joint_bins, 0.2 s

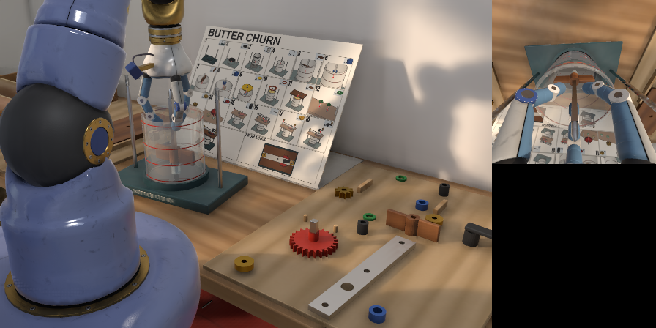R joints -16 30 23 99 -14 54 -23, 452 262 143, 0 0 -100, 38 92 0, 31, tips 0 -24 147, 20 12 147, -21 12 147. Torso joints 584. Base. Camera -221 -488 475, 70 59 -39, 64 -77 -1

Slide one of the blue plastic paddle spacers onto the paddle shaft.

129 125 129 126 130 133 127 57 128 128 128 128 128 128 128 128 128 128 128 128 128
